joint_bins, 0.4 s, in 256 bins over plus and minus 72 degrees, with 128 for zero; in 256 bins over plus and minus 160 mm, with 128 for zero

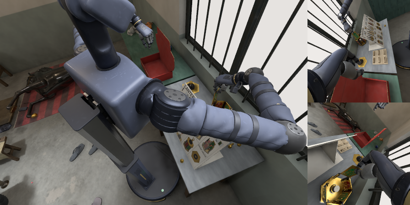R joints 62 61 -75 96 113 -57 -63, 489 -218 1058, 1 10 -100, 10 99 10, 0, tips 15 41 124, 16 54 126, 7 45 63, -10 42 56, -22 42 51. L joints 83 71 -81 97 125 -75 -68, 470 296 1187, 0 -7 -100, -1 100 -7, 7, tips 16 -31 125, 16 -62 126, 7 -44 74, -10 -40 66, -21 -39 60. Torso joints 874. Base. Camera -105 -387 1733, 37 48 -79, 67 -73 -14

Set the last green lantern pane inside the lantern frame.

124 127 128 126 128 131 124 0 128 128 128 128 128 128 128 128 128 128 128 128 128 128 128 128 128 128 128 128 128 128 17 128 128 128 128 128 128 128 128 128 128 128 128 128 128 128 128 128 128 128
